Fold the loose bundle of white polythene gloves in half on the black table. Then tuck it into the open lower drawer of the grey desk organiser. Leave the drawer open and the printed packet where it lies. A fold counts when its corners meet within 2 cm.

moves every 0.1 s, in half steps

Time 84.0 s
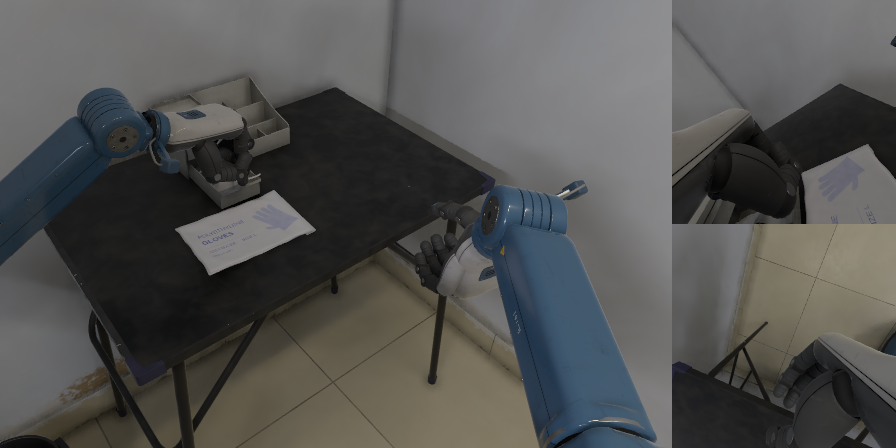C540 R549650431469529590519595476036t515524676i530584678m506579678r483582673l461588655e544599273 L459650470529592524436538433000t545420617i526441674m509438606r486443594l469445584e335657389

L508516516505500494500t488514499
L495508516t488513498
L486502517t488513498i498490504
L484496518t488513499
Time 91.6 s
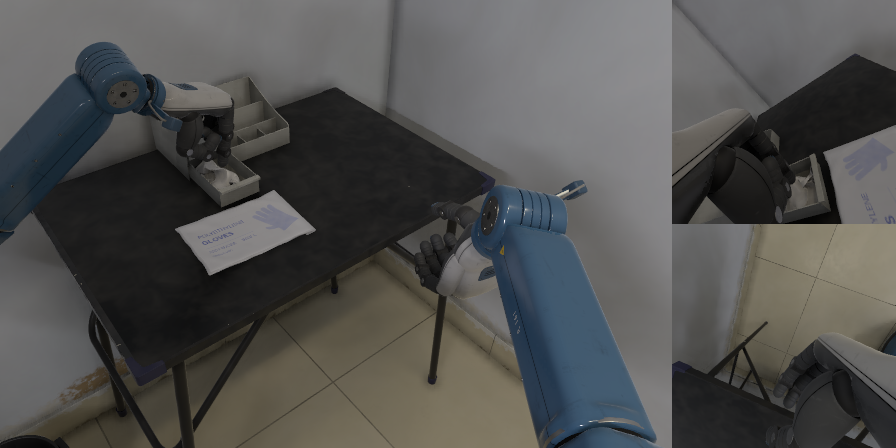C540 R548650431469529590519595476036t515524676i530584678m506579678r483582673l461588655e544599273 L446645477510598515439518423000t530437614i525432677m509438606r486443594l469445584e338652402

L481492488498502503500
L491494493
L495496496
hold
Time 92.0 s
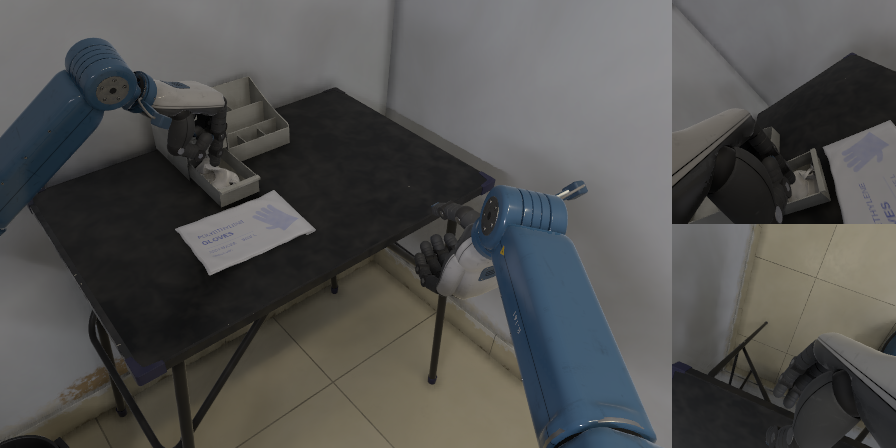C540 R548651431469529590519595476036t515524676i530584678m506579678r483582673l461588655e544599273 L443644475509599514438517423000t530437614i525432677m509438606r486443594l469445584e336651402

hold
hold
L501504498502498504500
L500510500503496510500
L500516503505494517500
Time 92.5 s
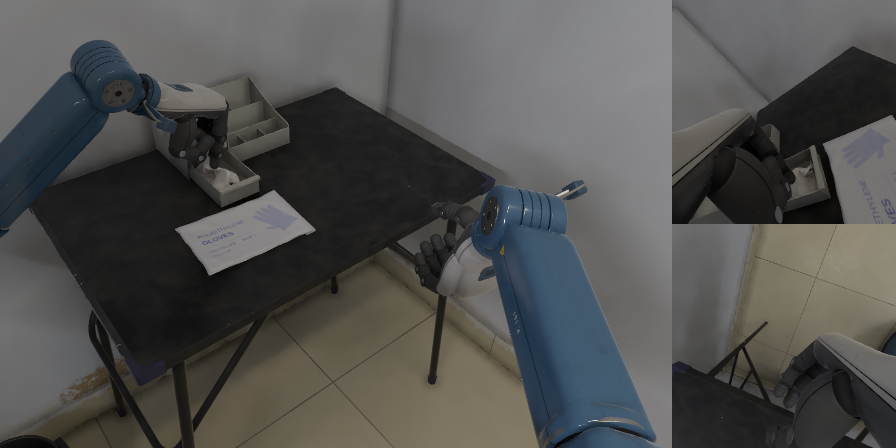C540 R548650431469529590519595476036t515524676i530584678m506579678r483582673l461588655e544599273 L443646476505599515439515422000t530437614i525432677m509438606r486443594l469445584e337651403

L501520506505492522500
L501528506506490525500
L501536506506490525500
L499538504505494519500
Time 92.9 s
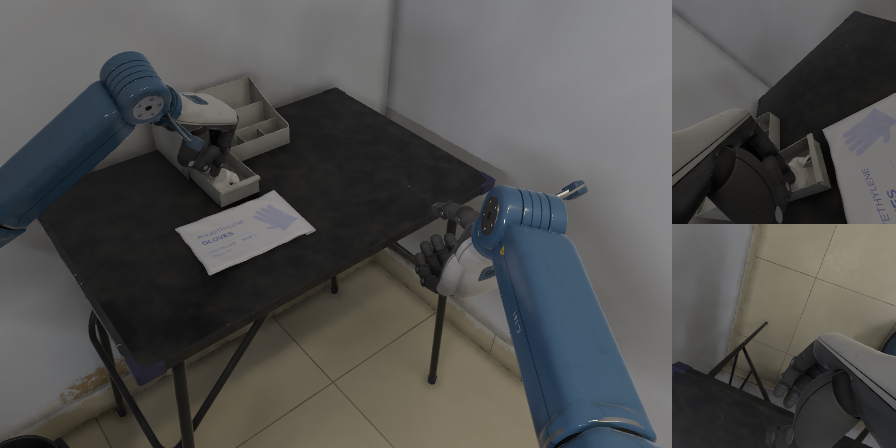C540 R548651432469530590519595476036t515524676i530584678m506579678r483582673l461588655e544599273 L442653478487597519442508419000t530437614i525432677m509438606r486443594l469445584e341650407

L499538502
L498532499502498504500
L500526497
L500516497
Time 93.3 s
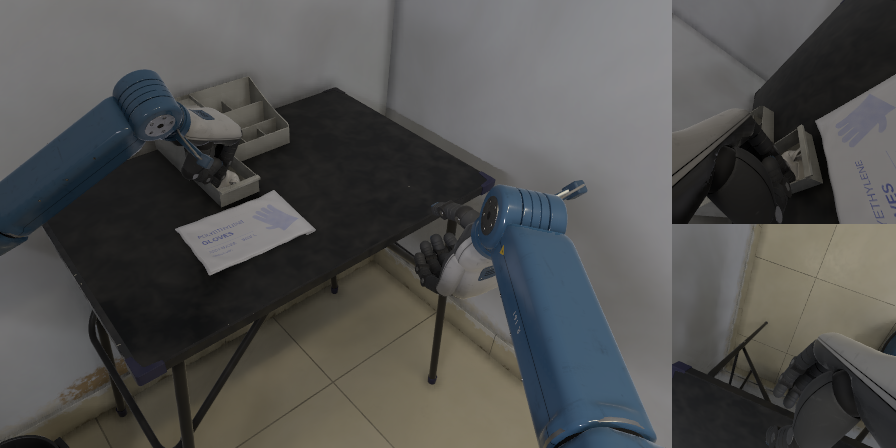C540 R548650431469529590519595476036t515524676i530584678m506579678r483582673l461588655e544599273 L442659478484597519443507418000t530437614i525432677m509438606r486443594l469445584e341650405

L500510497
L501504496499502494500
L504500495496504489500
L507498495493504487500
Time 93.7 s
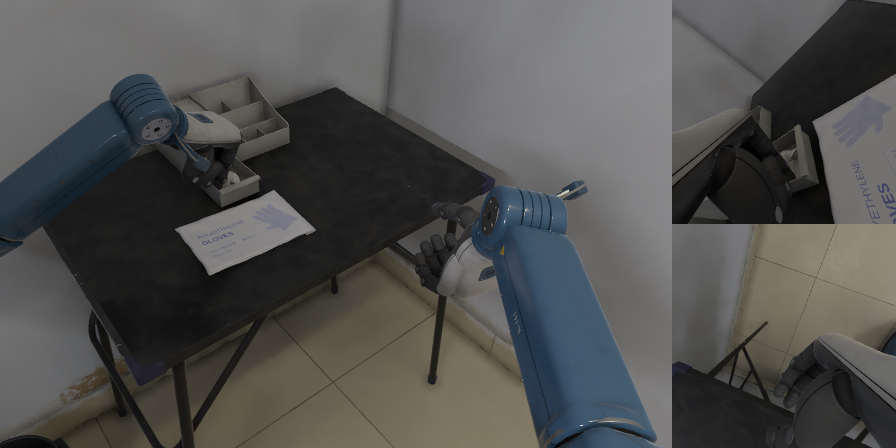C540 R548650431469529590519595476036t515524676i530584678m506579678r483582673l461588655e544599273 L443660478489598518442508419000t530437614i525432677m509438606r486443594l469445584e340651403

L508498493490504484500
L509500492489506481500
L507498491490506480500
L507498491492506481500
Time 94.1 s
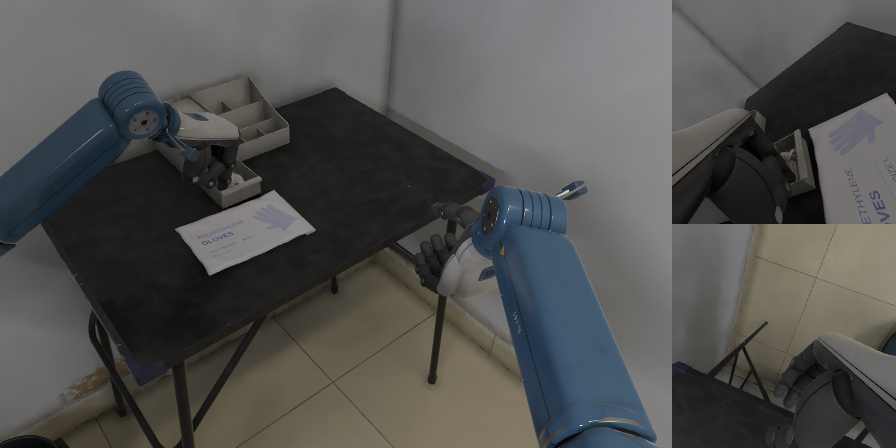C540 R548651431469529590519595476036t515524676i530584678m506579678r483582673l461588655e544599273 L445661476501599511440509421000t530437614i525432677m509438606r486443594l469445584e338652400

L506498492492504484500
L507498495493504487500i499500500
L505498497495502491500
hold
